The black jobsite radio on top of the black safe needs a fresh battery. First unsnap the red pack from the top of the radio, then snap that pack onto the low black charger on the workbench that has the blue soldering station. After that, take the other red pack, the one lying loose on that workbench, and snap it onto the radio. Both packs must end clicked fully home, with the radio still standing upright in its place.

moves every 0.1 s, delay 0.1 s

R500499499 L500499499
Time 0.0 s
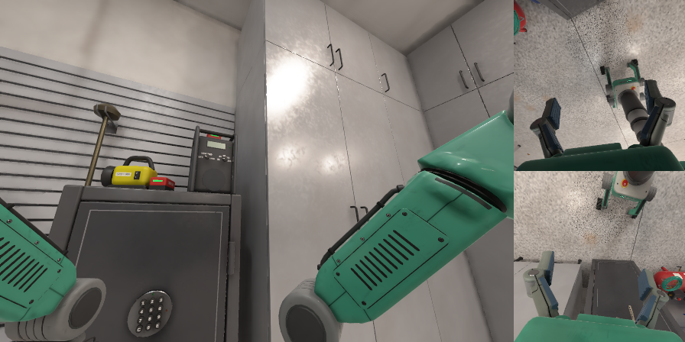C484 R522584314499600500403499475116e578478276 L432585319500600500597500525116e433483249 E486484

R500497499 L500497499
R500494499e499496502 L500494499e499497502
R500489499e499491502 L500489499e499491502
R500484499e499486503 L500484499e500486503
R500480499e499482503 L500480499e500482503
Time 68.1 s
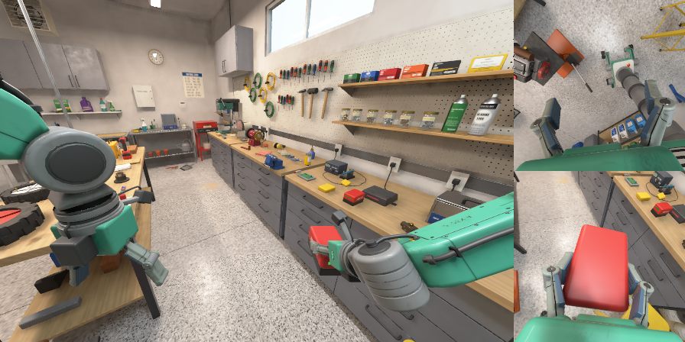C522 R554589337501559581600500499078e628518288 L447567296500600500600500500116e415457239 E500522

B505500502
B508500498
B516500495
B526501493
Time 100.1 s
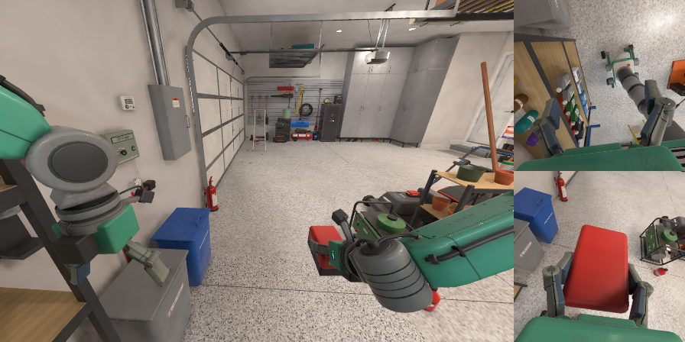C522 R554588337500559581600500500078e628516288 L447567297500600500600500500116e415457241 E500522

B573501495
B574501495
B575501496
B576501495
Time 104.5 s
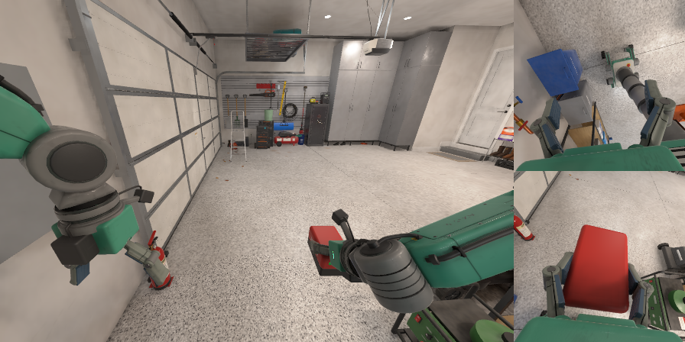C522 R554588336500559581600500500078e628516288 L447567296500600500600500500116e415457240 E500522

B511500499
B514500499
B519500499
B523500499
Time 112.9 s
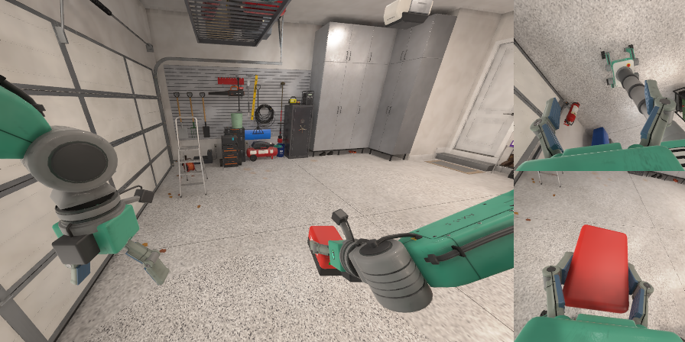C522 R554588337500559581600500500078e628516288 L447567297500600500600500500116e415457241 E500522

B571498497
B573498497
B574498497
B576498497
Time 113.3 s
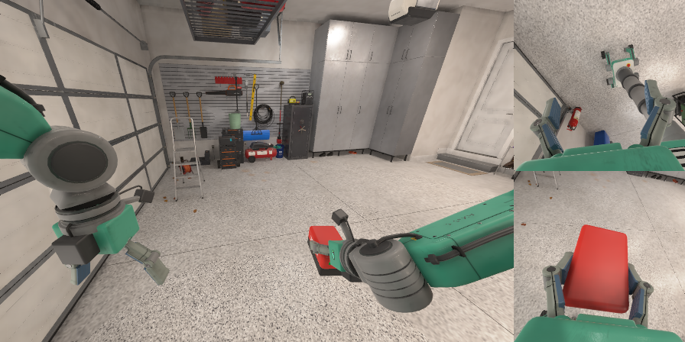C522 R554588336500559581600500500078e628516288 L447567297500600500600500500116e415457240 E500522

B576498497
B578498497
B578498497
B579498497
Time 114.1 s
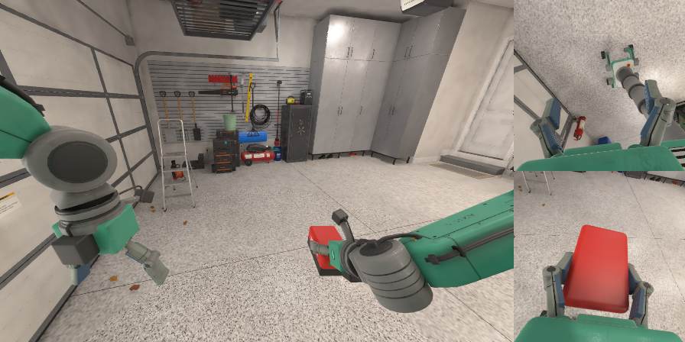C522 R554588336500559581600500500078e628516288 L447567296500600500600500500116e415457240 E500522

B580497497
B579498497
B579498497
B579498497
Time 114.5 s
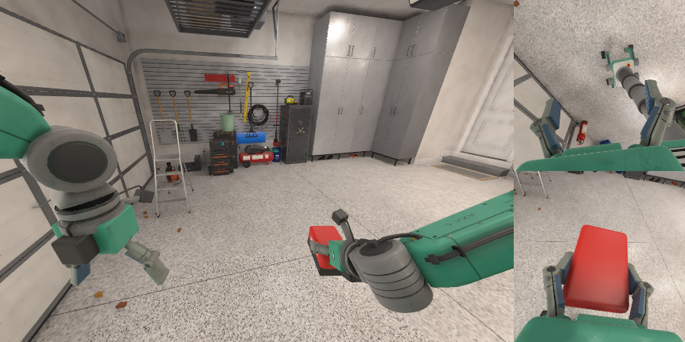C522 R554588336500559581600500500078e628516288 L447567296500600500600500500116e415457240 E500522

B578498497
B576498497
B575498497
B573498497
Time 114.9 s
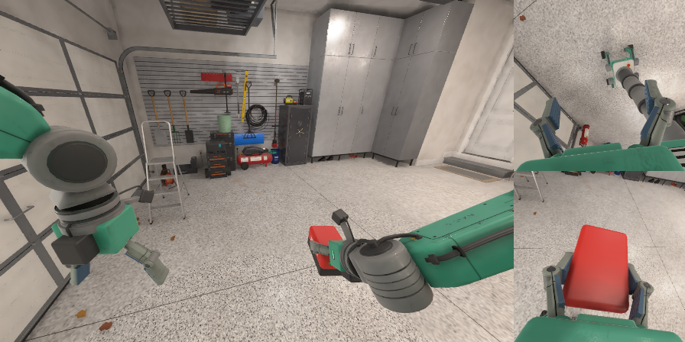C522 R554588336500559581600500500078e628516292 L447567296500600500600500500116e415457244 E500522

B572498498
B570498498
B568498497
B565498497
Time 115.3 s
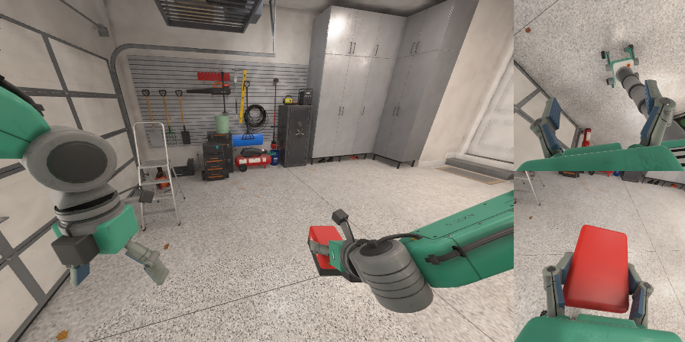C522 R554588336500559581600500500078e628516288 L447567296500600500600500500116e415457240 E500522

B563498498
B561499498
B559499498
B555499498
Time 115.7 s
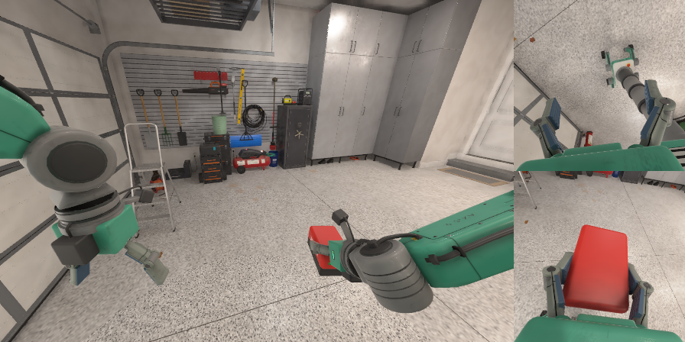C522 R554588336500559581600500500078e628516288 L447567296500600500600500500116e415457240 E500522

B553498498
B550498498
B547499498
B543499498
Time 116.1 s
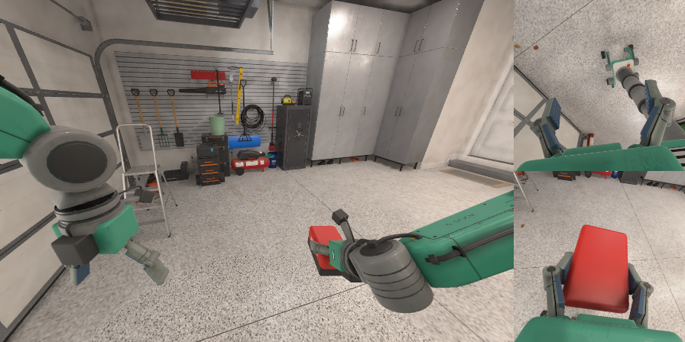C522 R554588336500559581600500500078e628516288 L447567296500600500600500500116e415457240 E500522

B540499498
B536499499
B533499499
B530499499
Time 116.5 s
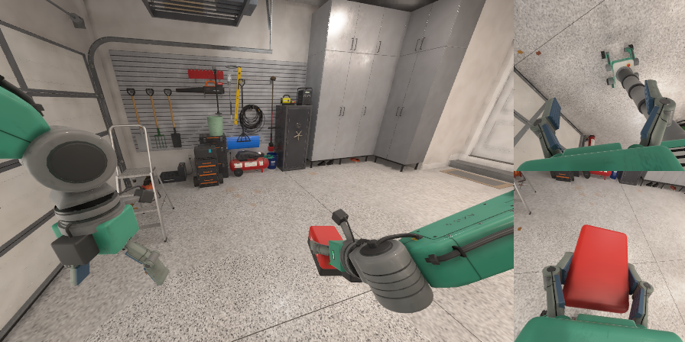C522 R554588336500559581600500500078e628516288 L447567296500600500600500500116e415457240 E500522

B526499499
B522500499
B519500499
B515500499
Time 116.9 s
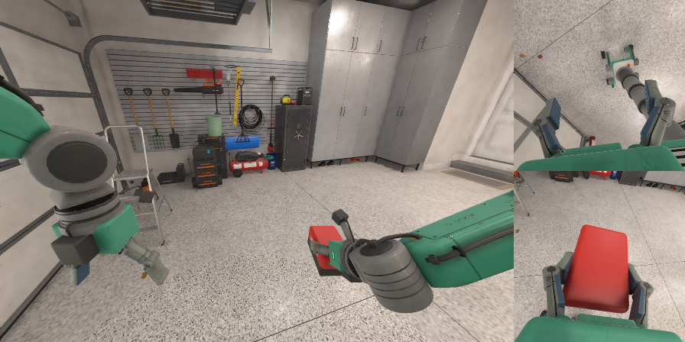C522 R554588336500559581600500500078e628516287 L447567296500600500600500500116e415457240 E500522

B511499500
B507500500
hold
hold
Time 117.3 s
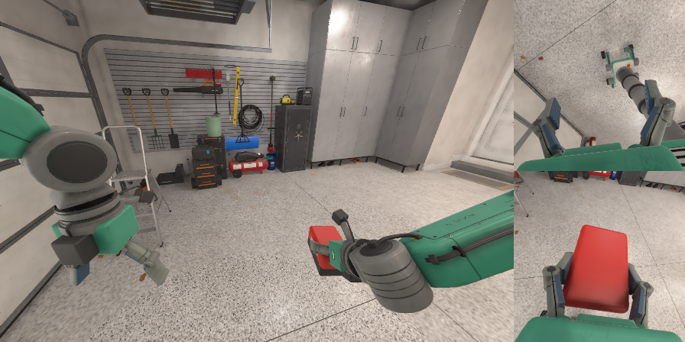C522 R554588336500559581600500500078e628516288 L447567296500600500600500500116e415457240 E500522

hold
B501500500
B503499500
B507497500
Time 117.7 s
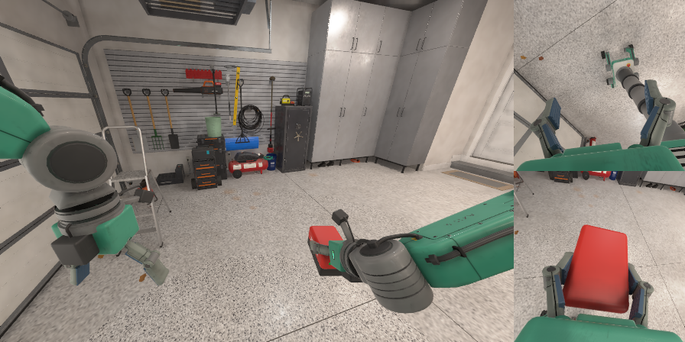C522 R554588336500559581600500500078e628516288 L447567296500600500600500500116e415457241 E500522

B511495500
B516494499
B521492499
B525491499
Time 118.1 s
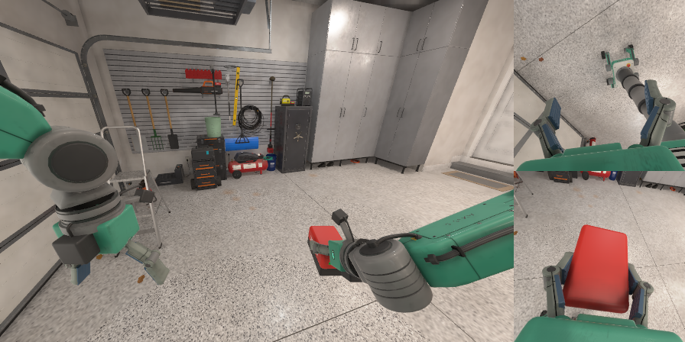C522 R554588337500559581600500500078e629516288 L447567297500600500600500500116e416457241 E500522

B529489499
B533488499
B537486499
B540485499
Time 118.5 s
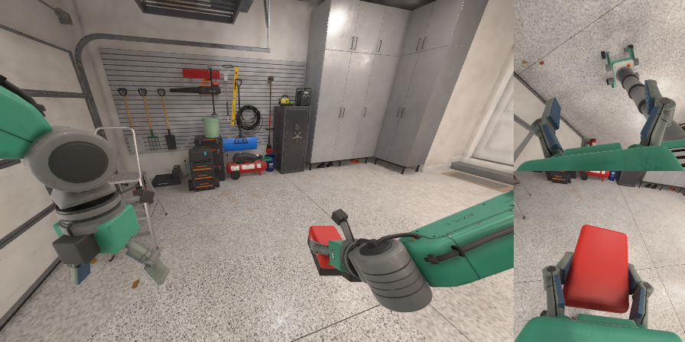C522 R554588337500559581600500500078e629516290 L447567297500600500600500500116e416457243 E500522

B544483499
B548482498
B552480498
B554479498
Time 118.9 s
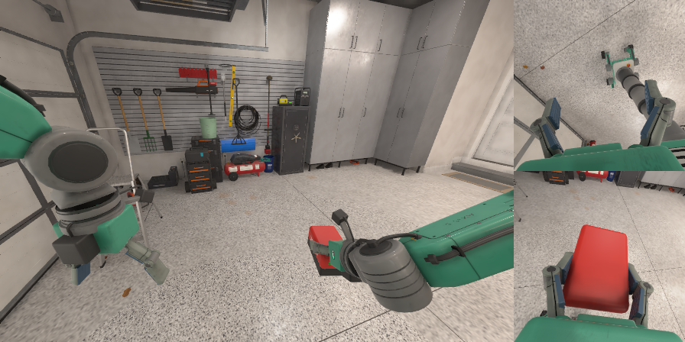C522 R554588337500559581600500500078e629516288 L447567297500600500600500500116e416457241 E500522

B557478498
B560477498
B563476498
B565476498
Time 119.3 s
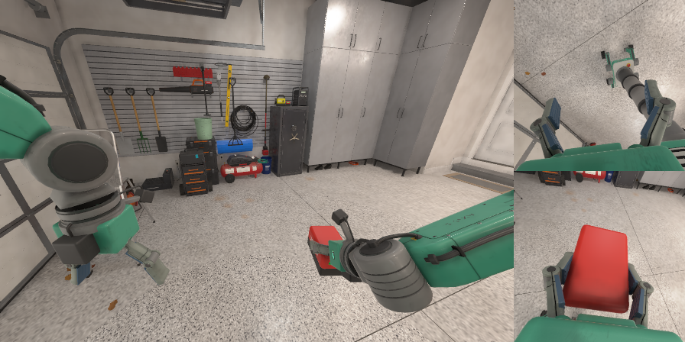C522 R554588337500559581600500500078e628516288 L447567297500600500600500500116e415457241 E500522

B566475498
B568474498
B570473498
B572473498
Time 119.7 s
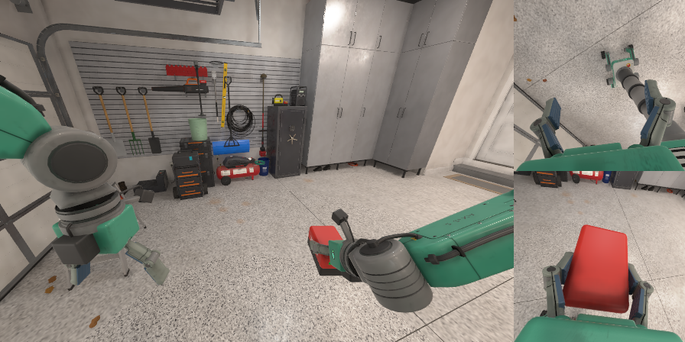C522 R554588336500559581600500500078e628516288 L447567297500600500600500500116e416457240 E500522

B572472498
B574472497
B574472497
B574472498
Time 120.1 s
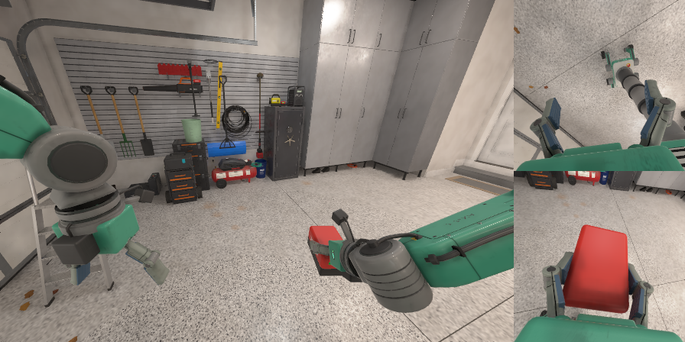C522 R554588336500559581600500500078e628516288 L447567297500600500600500500116e416457240 E500522

B574471498
B574472498
B573472497
B572473497
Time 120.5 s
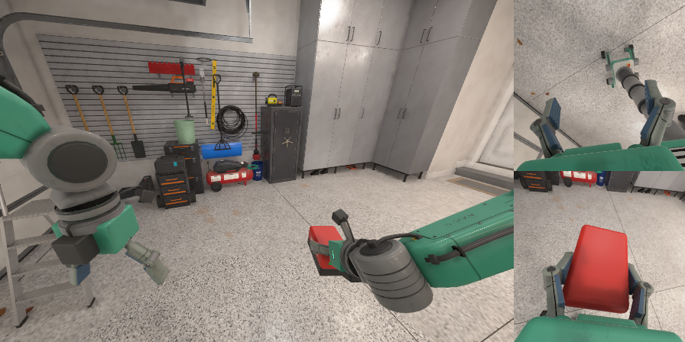C522 R554588336500559581600500500078e628516288 L447567296500600500600500500116e415457240 E500522

B572473498
B571473498
B568473498
B566475498
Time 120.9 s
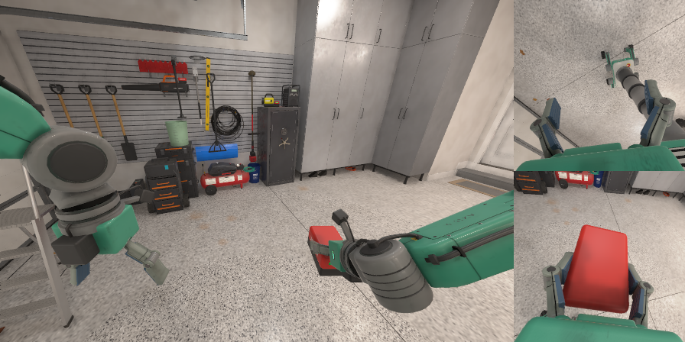C522 R554588336500559581600500500078e628516288 L447567296500600500600500500116e415457240 E500522

B564476498
B563476498
B560477498
B557478498
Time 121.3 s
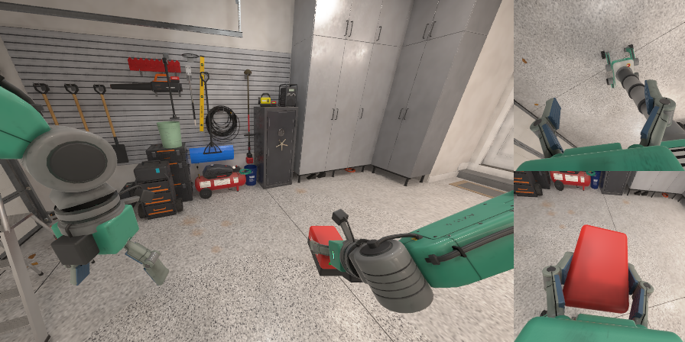C522 R554588336500559581600500500078e628516288 L447567296500600500600500500116e415457240 E500522

B554480498
B551481498
B547482498
B544483499
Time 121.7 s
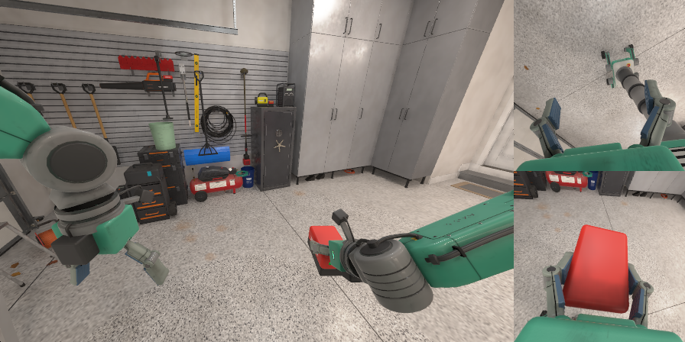C522 R554588336500559581600500500078e627516288 L447567296500600500600500500116e415457240 E500522

B540485499
B537486499
B532487499
B528489499
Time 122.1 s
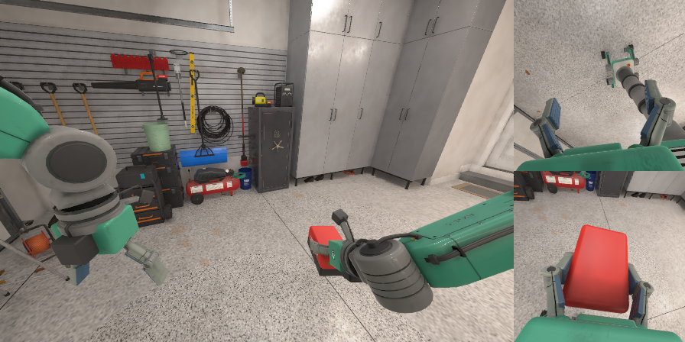C522 R554588336500559581600500500078e628516288 L447567296500600500600500500116e415457240 E500522

B524491499
B520493499
B516494500
B512496500
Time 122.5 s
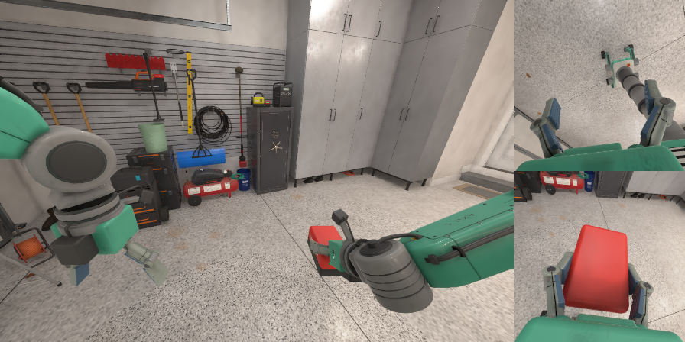C522 R554588336500559581600500500078e627516288 L447567296500600500600500500116e414457240 E500522

B507497500
hold
B503499500
B506498500
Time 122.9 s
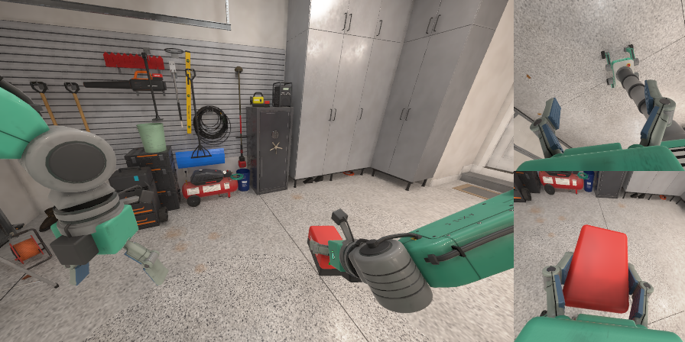C522 R554588336500559581600500500078e627516287 L447567296500600500600500500116e415457239 E500522

B511495501
B515493501
B519491502
B523490502
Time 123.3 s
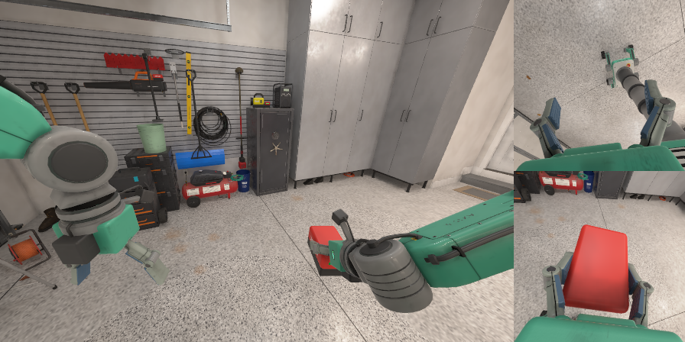C522 R554588337500559581600500500078e629516290 L447567297500600500600500500116e416457242 E500522

B528488502
B532487502
B536485503
B540483503
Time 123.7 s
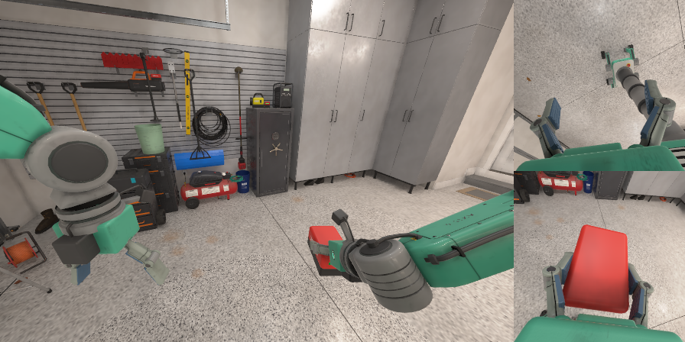C522 R554588337500559581600500500078e628516289 L447567297500600500600500500116e416457241 E500522

B543481503
B546480504
B550479504
B554478504
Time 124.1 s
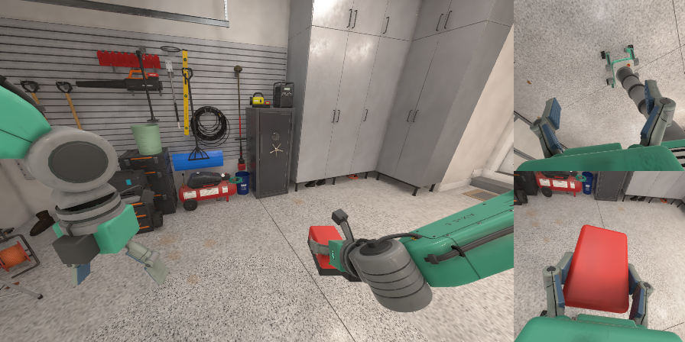C522 R554588337500559581600500500078e629516288 L447567297500600500600500500116e416457241 E500522

B556476504
B559475505
B561474505
B564473505
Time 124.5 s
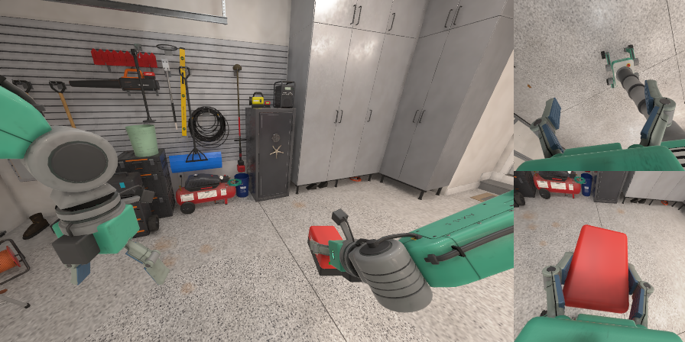C522 R554588337500559581600500500078e628516288 L447567297500600500600500500116e416457241 E500522

B565472505
B567471505
B569471505
B571470505
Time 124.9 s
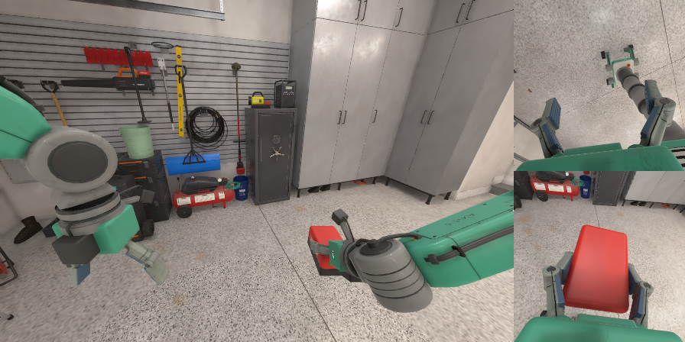C522 R554588336500559581600500500078e628516288 L447567297500600500600500500116e415457240 E500522

B571470506
B572469506
B573469506
B573469505
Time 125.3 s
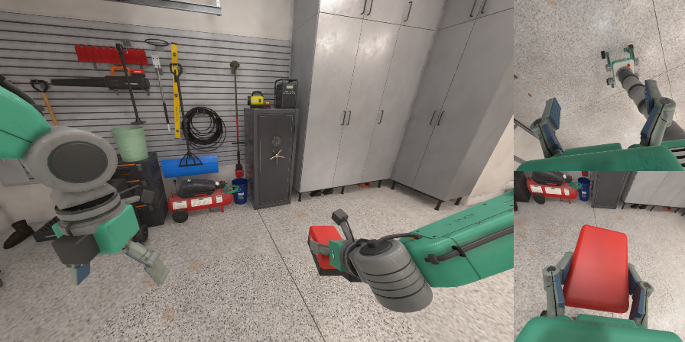C522 R554588336500559581600500500078e628516288 L447567297500600500600500500116e415457240 E500522

B573469505
B573469506
B572469506
B572470505
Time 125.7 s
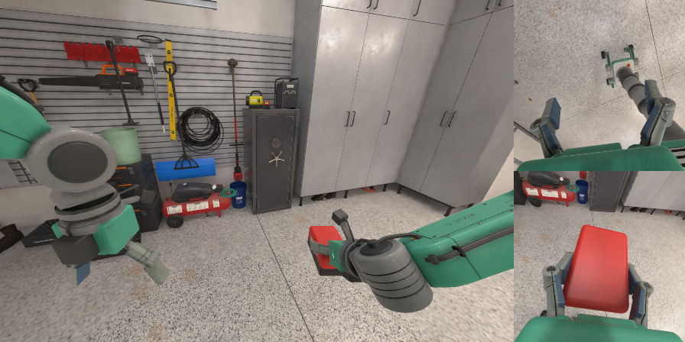C522 R554588336500559581600500500078e628516288 L447567296500600500600500500116e415457240 E500522

B570470505
B569471505
B568471506
B566472505
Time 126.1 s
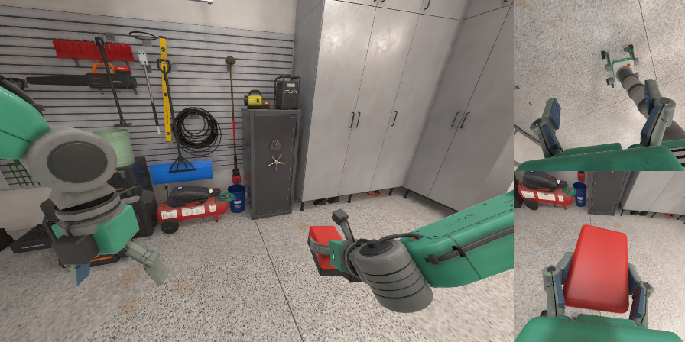C522 R554588336500559581600500500078e628516288 L447567296500600500600500500116e415457240 E500522

B564473505
B561474505
B559475505
B556476504
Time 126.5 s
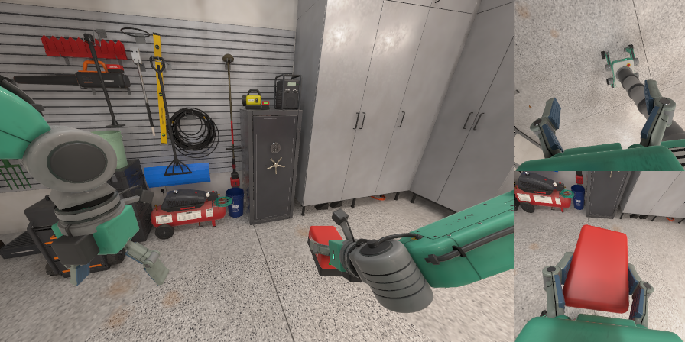C522 R554588336500559581600500500078e628516288 L447567296500600500600500500116e415457240 E500522

B553478504
B550479504
B547480504
B543481503
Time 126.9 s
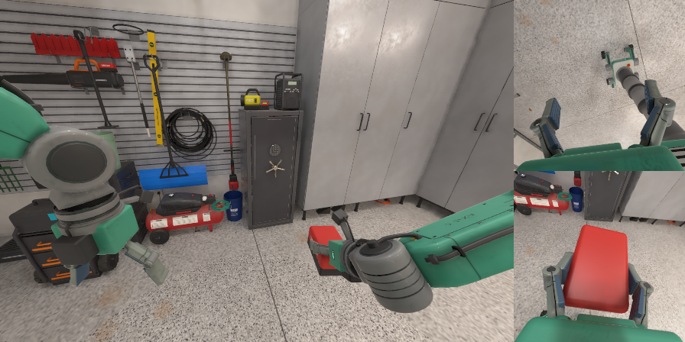C522 R554588336500559581600500500078e627516288 L447567296500600500600500500116e415457240 E500522

B539483503
B535485503
B532487502
B528488502
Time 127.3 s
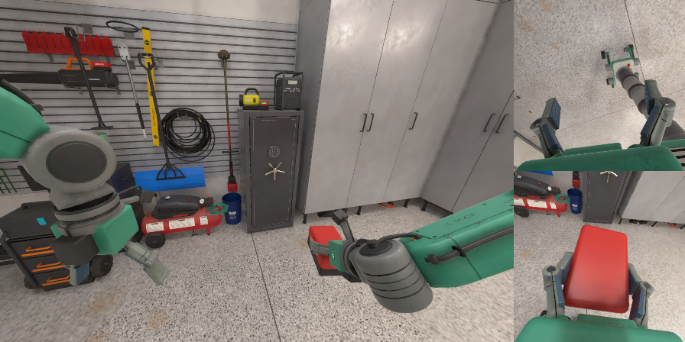C522 R554588336500559581600500500078e627516288 L447567296500600500600500500116e414457240 E500522

B524490502
B519491502
B515493501
B511495501
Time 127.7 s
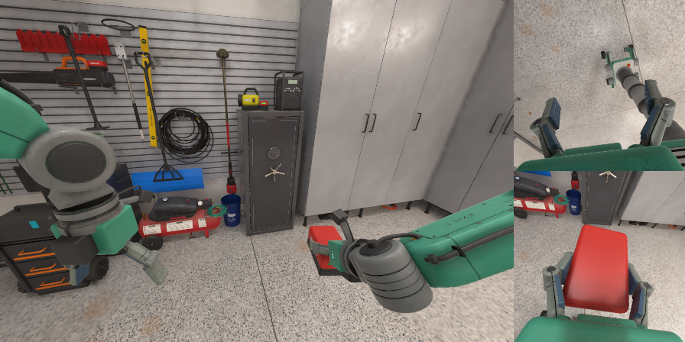C522 R554588336500559581600500500078e627516288 L447567296500600500600500500116e414457240 E500522

B507498500
hold
B503498501
B506495502
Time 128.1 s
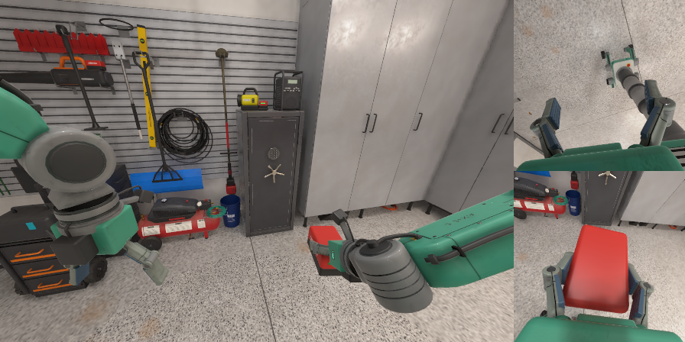C522 R554588336500559581600500500078e627516288 L447567296500600500600500500116e414457240 E500522

B511492504
B516489505
B521486506
B525484508
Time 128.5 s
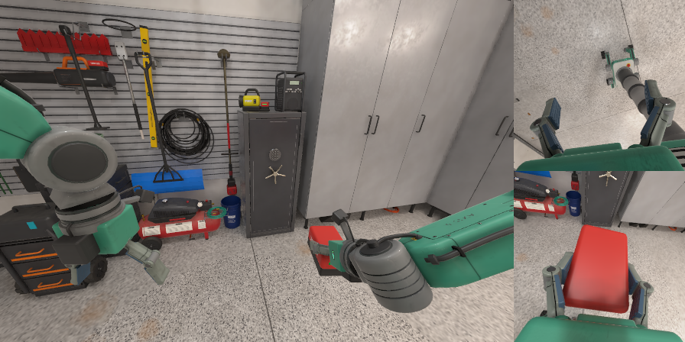C522 R554588337500559581600500500078e629516289 L447567297500600500600500500116e416457241 E500522

B530481509
B534478510
B538476512
B541474513
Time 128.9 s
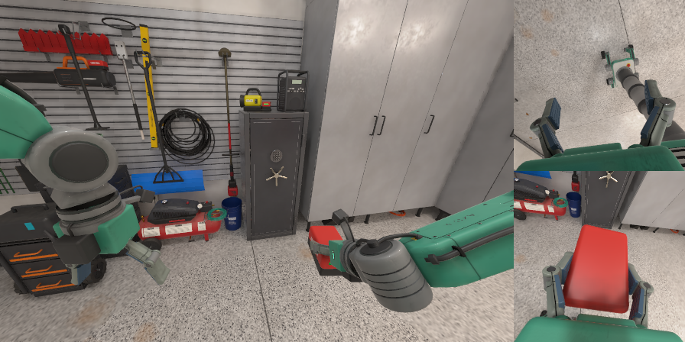C522 R555588337500559581600500500078e629516289 L447567297500600500600500500116e416457241 E500522

B544472514
B548469514
B552467515
B554465517
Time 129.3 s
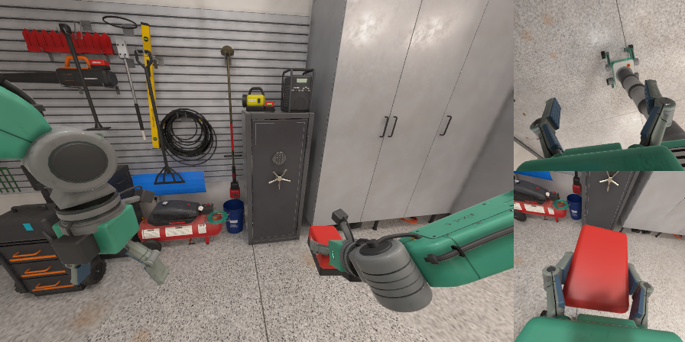C522 R554588337500559581600500500078e629516288 L447567297500600500600500500116e416457241 E500522

B557464518
B559463518
B561462518
B562461519
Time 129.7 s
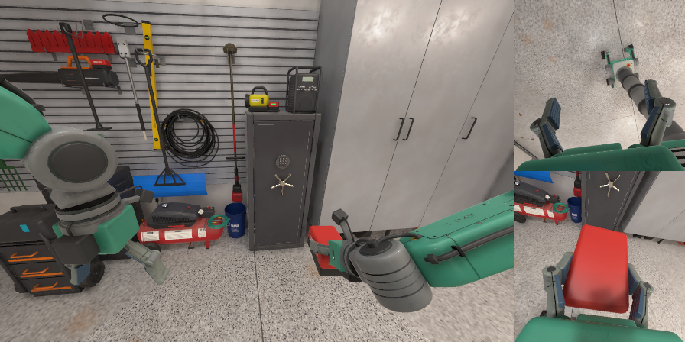C522 R554588337500559581600500500078e630516292 L447567297500600500600500500116e417457243 E500522

B564459520
B566458520
B566458520
B566459520
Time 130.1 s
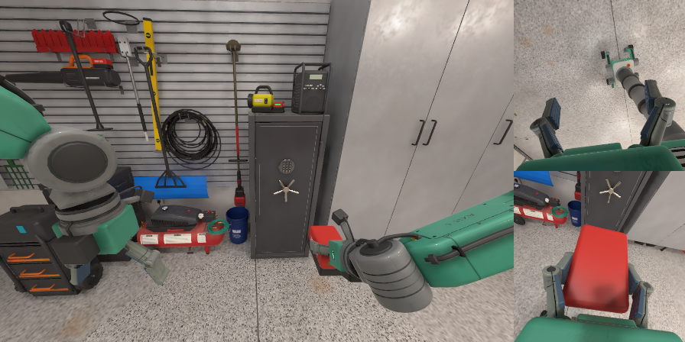C522 R554588337500559581600500500078e628516288 L447567297500600500600500500116e416457241 E500522

B566458520
B566458520
B565459520
B564460520
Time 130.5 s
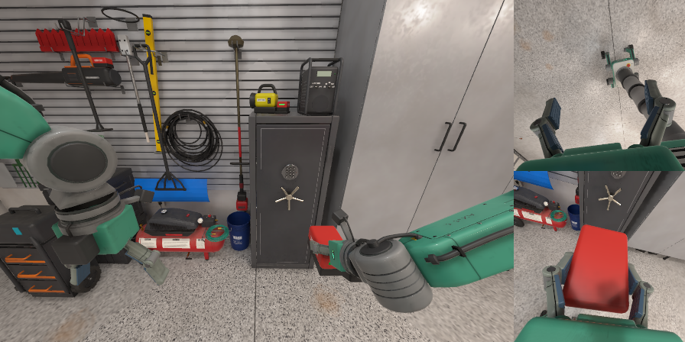C522 R554588336500559581600500500078e628516288 L447567297500600500600500500116e415457240 E500522

B563460519
B562461519
B560462518
B558463518
